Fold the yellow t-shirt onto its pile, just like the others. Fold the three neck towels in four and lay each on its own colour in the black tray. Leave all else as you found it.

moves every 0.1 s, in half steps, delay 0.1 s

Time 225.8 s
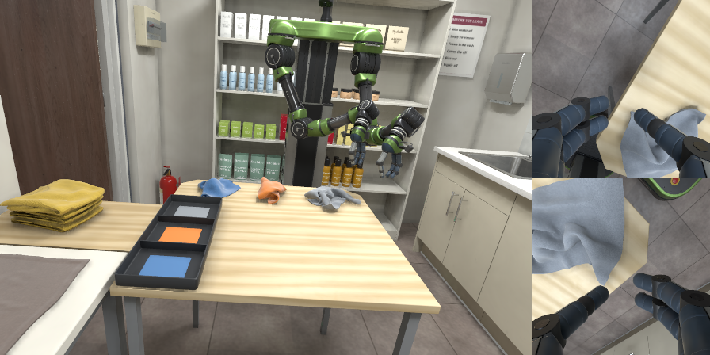C520 R603594580501599486566510574026t500478646i512521647m488521647e552574651 L626594546495599487410490458026t500522646i512479646m488479646e633575640

R441572540514500501500 L433570534511514496500
R440572542513500500500 L434566533512514494500
R441572543513500500500 L433564534512514494500
R441574543513500500500 L435566536512512494500
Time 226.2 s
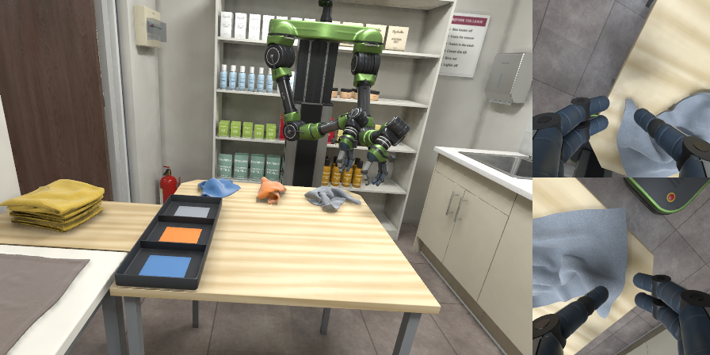C520 R594605586500600493566506575026t500478646i512521647m488521647e543579656 L615605551497600493407495464026t500522646i512479646m488479646e629577644

R447572540513500500500 L438564535511512496500
R461554528 L454548527
hold
hold
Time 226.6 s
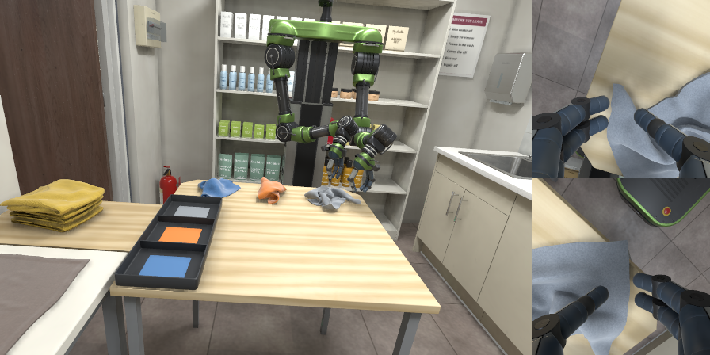C520 R586616592500600499566501575026t500478646i512521647m488521647e535582662 L605615556500600499405499470026t500522646i512479646m488479646e626578646

hold
hold
hold
hold
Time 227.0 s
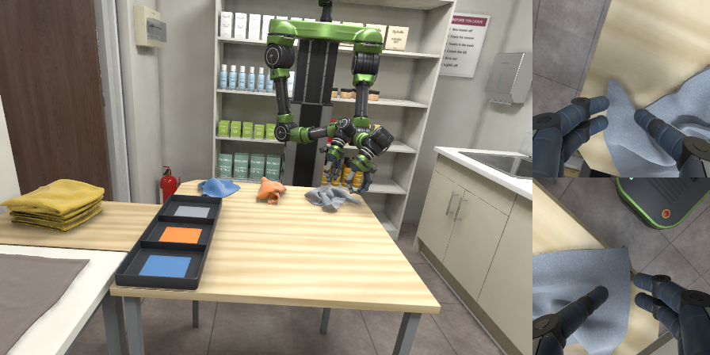C520 R585617593500600500566500575026t500478646i512521647m488521647e534582663 L604617557500600500404500470026t500522646i512479646m488479646e626578647

hold
R500498503 L500498503
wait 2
R500510500 L502510507
R497520498 L502522514501500498500
R497528498 L503534520
R497530498 L504538521
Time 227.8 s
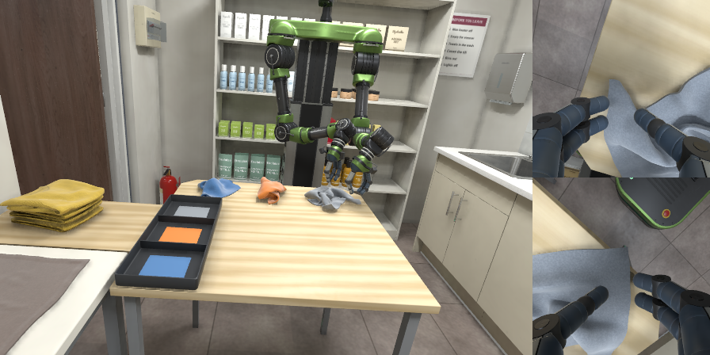C520 R585619593500600500566500575026t500478646i512521647m488521647e534582663 L605618557500600500404500470026t500522646i512479646m488479646e626578648

R496532499 L503540515
R494534501 L503538510
R494534501 L502536504
R494532501 L503532502
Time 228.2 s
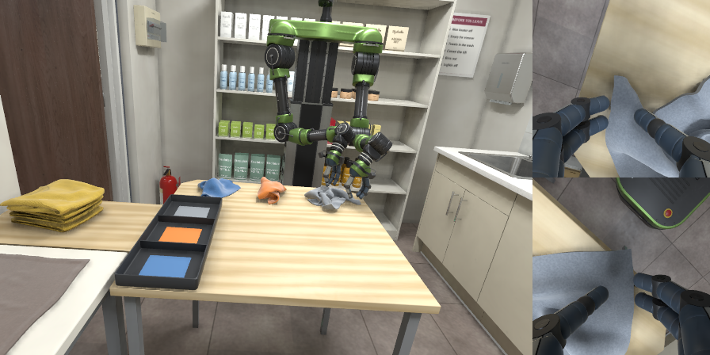C520 R584624592500600500566500575026t500478646i512521647m488521647e533582663 L605624560500600500404500470026t500522646i512479646m488479646e626579651

hold
R499512502 L500512503
hold
hold
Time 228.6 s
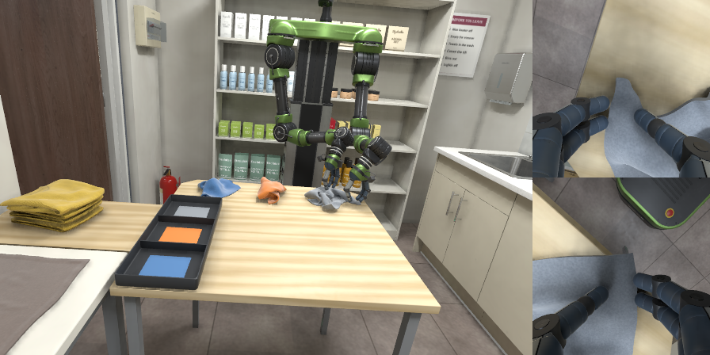C520 R584628592500600500566500575026t500478646i512521647m488521647e532582664 L605628560500600500404500471025t500522645i512479646m488479646e626580651

hold
R498500499t500504500i500495500m500495500 L499506502t500497500i500503500m500503500
Rt500505500i500494500 L498504503t500496500i500504500m500504500
R497498498t500505500i500494500m500494500 L496504502
R497500498t500505500i500494500m500494500 L494504501t500496500i500504500m500504500
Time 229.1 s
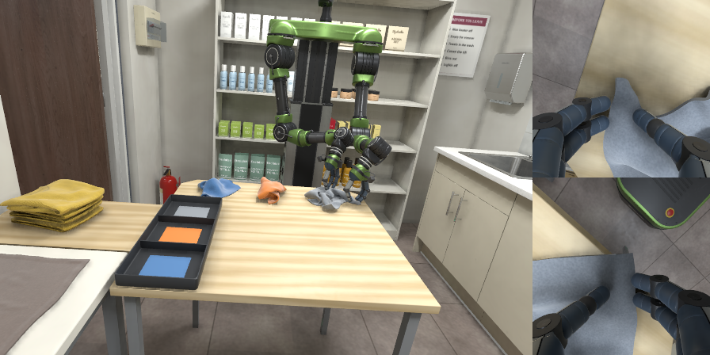C520 R584628592500600500566500575020t500480646i512518647m488518647e532582664 L605628560500600500404500471022t500520645i512481646m488481646e626580651

R497500498t500505500i500494500m500494500 L494502501i500504500m500504500
R495500496t500505500i500494500m500494500 L494502501t500497500i500504500m500504500
Rt500505500i500494500m500494500 Lt500497501i500504500m500504500
Rt500506500i500494500m500494500 Lt500497501i500504500m500505500
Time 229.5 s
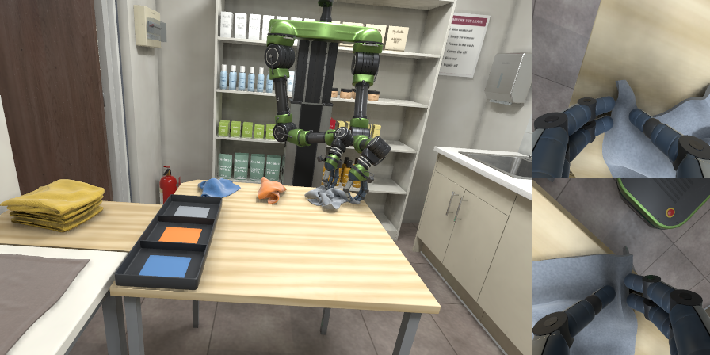C520 R583628592500600500566500575008t500486646i512511647m488512647e532582663 L604628559500600500404500471014t500516645i512486646m488485646e626580651

R499500502t500506500i500494500m500494500 Lt500496501i500504500m500505500
Rt500507499i500493499m500493499 Lt500498500i500505500m500505500
Rt500502499i500492499m500492499 Lt500501500i500505500m500506500
Rt500506498i500495498m500495498 L500504503i500506500m500507500
